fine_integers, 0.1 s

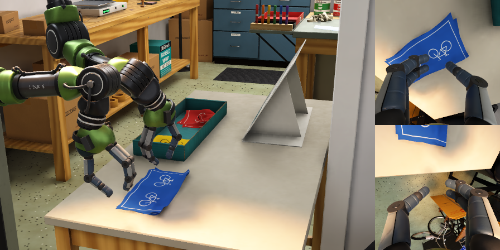R 505 -205 108, 44 -3 -90, 88 18 43, 32, tips 0 -25 145, 12 24 147, -12 24 147. L 509 41 82, 0 0 -100, 56 83 0, 32, tips 0 25 145, 12 -24 146, -12 -24 146. Base. Camera 1007 -1136 621, -32 89 -34, 94 33 -1
50477,-20500,10786,17684,20969,3750,3157,0,-2488,14526,1152,2356,14669,-1151,2401,14671,50906,4125,8186,9165,30007,46,3177,0,2477,14499,1152,-2421,14634,-1151,-2400,14639,0,0,0

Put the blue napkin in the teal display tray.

50825,-20291,10601,20096,19222,4211,3172,0,-2444,14517,1152,2358,14668,-1151,2381,14670,50454,3686,8017,8136,30396,-10,3213,0,2479,14491,1152,-2380,14631,-1152,-2366,14657,3,-17,-2
